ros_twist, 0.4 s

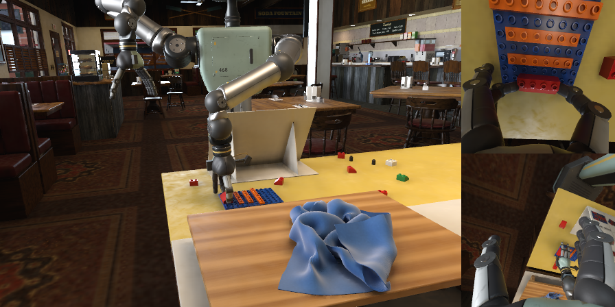R 277 -402 349, 0 0 -100, -49 87 0, 126, tips 0 -75 145, 23 74 147, 0 74 147, -23 74 147. L 522 -103 19, -1 5 -100, 100 9 0, 57, tips 0 37 136, 23 -78 145, 0 -37 134, -23 -78 145. Base. Camera 1564 -205 450, -96 11 -26, 12 99 -3

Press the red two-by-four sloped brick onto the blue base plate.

right_twist: {linear: {x: -0.001, y: 0.000, z: 0.000}, angular: {x: 0.00, y: 0.00, z: 0.00}}
right_gripper: {position: 0.126}
right_thumb: {thumb_x: 0.000, thumb_y: 0.000, thumb_z: 0.000}
right_index: {index_x: 0.000, index_y: 0.000, index_z: 0.000}
right_middle: {middle_x: 0.000, middle_y: 0.000, middle_z: 0.000}
right_ring: {ring_x: 0.000, ring_y: 0.000, ring_z: 0.000}
left_twist: {linear: {x: 0.000, y: -0.002, z: -0.008}, angular: {x: 0.00, y: 0.00, z: 0.00}}
left_gripper: {position: 0.042}
left_thumb: {thumb_x: 0.000, thumb_y: 0.000, thumb_z: 0.000}
left_index: {index_x: 0.000, index_y: 0.000, index_z: 0.000}
left_middle: {middle_x: 0.000, middle_y: 0.000, middle_z: 0.000}
left_ring: {ring_x: 0.000, ring_y: 0.000, ring_z: 0.000}
cmd_vel: {linear: {x: 0.000, y: 0.000}, angular: {z: 0.000}}
